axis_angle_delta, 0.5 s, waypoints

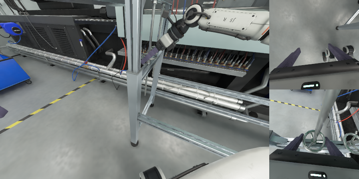R 617 -269 799, 51 43 -74, 65 -76 1, 95. L 416 348 788, 0 0 -100, 0 -100 0, 128. Camera 150 -29 1000, 72 -25 -65, -33 -94 0

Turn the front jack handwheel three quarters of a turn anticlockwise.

right position: -0.5 0.5 0.1; rotation: 0.02 0.01 1.00 33.6; gripper: 11.7
left position: 0.0 0.0 0.0
